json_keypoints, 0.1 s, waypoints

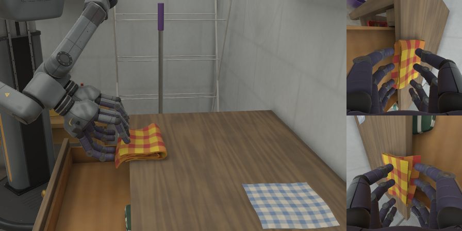R 734 -188 818, 52 53 -67, -48 -47 -74, 50, tips 22 -35 176, 22 35 176, -22 35 176, -22 -35 176. L 652 -108 826, 52 52 -67, 47 48 74, 50, tips 22 35 176, 22 -35 176, -22 -35 176, -22 35 176. Camera 1467 -866 1314, -57 73 -38, 79 62 1
{"right": {"points": [671.5, -250.9, 898.3, 751.1, -171.3, 843.8, 717.2, -204.3, 791.7], "thumb": [22.2, -35.0, 176.3], "index": [22.1, 34.6, 176.1], "middle": [-22.1, 34.8, 176.1], "ring": [-22.1, -34.8, 175.6]}, "left": {"points": [589.5, -171.1, 906.3, 669.1, -91.6, 851.8, 635.7, -125.1, 799.6], "thumb": [22.2, 35.1, 176.1], "index": [22.1, -34.5, 176.1], "middle": [-22.1, -34.9, 176.0], "ring": [-22.1, 34.5, 176.1]}}

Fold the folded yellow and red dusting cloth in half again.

{"right": {"points": [680.7, -241.5, 884.6, 760.6, -162.0, 830.1, 726.6, -195.1, 777.8], "thumb": [22.2, -34.9, 176.5], "index": [22.1, 35.3, 175.2], "middle": [-22.1, 34.7, 175.3], "ring": [-22.1, -35.1, 175.7]}, "left": {"points": [602.4, -162.9, 896.7, 681.9, -83.5, 841.7, 648.2, -116.9, 789.8], "thumb": [22.2, 35.2, 176.3], "index": [22.1, -34.9, 176.2], "middle": [-22.1, -35.4, 176.2], "ring": [-22.1, 34.9, 176.2]}}
